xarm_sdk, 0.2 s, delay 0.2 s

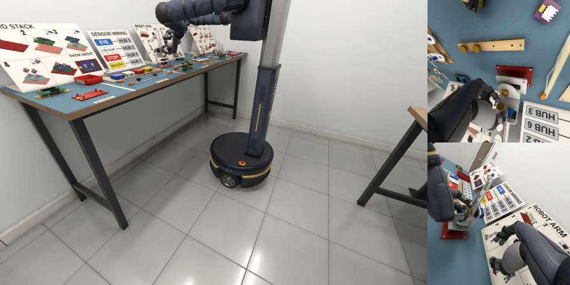R 706 -52 984, 15 21 -97, 55 79 26, 33, tips 15 23 124, 24 71 125, 7 71 125, -10 40 66, -21 39 59. L 651 90 959, 91 33 -26, 0 60 80, 9, tips 16 -30 124, 15 -64 125, 7 -44 69, -10 -40 61, -22 -39 55. Base. Camera -370 1203 1127, 39 -73 -55, -88 -48 2
right.set_servo_cartesian([705.9, -51.7, 983.8, 165.0, 0.3, 144.9])
right.set_gripper_position(290)
right.move_thumb(14.9, 23.1, 124.3)
right.move_index(23.6, 70.6, 125.4)
right.move_middle(6.6, 71.0, 125.3)
right.move_ring(-9.6, 40.0, 66.4)
right.move_little(-21.5, 39.2, 59.2)
left.set_servo_cartesian([650.5, 89.8, 958.6, 107.8, 33.2, 120.0])
left.set_gripper_position(77)
left.move_thumb(16.0, -30.4, 123.7)
left.move_index(15.3, -64.5, 124.7)
left.move_middle(6.8, -43.8, 68.9)
left.move_ring(-9.9, -39.9, 60.9)
left.move_little(-21.6, -39.4, 54.9)
base.move(0.0, 0.0, 0.0)

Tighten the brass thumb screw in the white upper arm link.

right.set_servo_cartesian([706.2, -52.4, 983.5, 164.9, 0.3, 144.9])
right.set_gripper_position(289)
right.move_thumb(15.0, 23.3, 124.4)
right.move_index(23.6, 70.4, 125.4)
right.move_middle(6.5, 70.7, 125.2)
right.move_ring(-9.6, 40.0, 66.5)
right.move_little(-21.3, 39.3, 59.0)
left.set_servo_cartesian([650.4, 88.7, 957.8, 109.4, 34.8, 120.9])
left.set_gripper_position(104)
left.move_thumb(16.0, -26.9, 123.7)
left.move_index(15.3, -65.0, 124.6)
left.move_middle(6.8, -43.9, 71.0)
left.move_ring(-9.9, -39.9, 63.0)
left.move_little(-20.5, -39.3, 56.2)
